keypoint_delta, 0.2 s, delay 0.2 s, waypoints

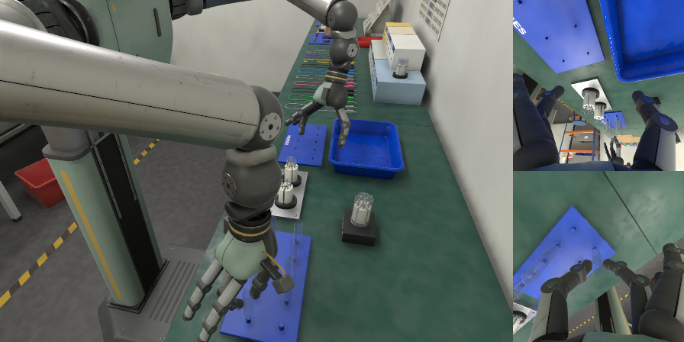R -30 481 321, -7 99 -7, -78 -10 -61, 15, tips 0 -18 145, 23 93 136, 0 14 146, -23 93 136. L 171 463 818, -22 93 -30, 80 0 -60, 105, tips 0 62 145, 23 -102 129, 0 -61 147, -23 -102 129. Base. Camera 568, -2 58 81, 100 3 0

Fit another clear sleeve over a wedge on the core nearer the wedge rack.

R499459501490498491512501508t500503499i500497502m500496499r500497502 L500500500504500498496500503t500500500i500500500m500499500r500500500 B500500500
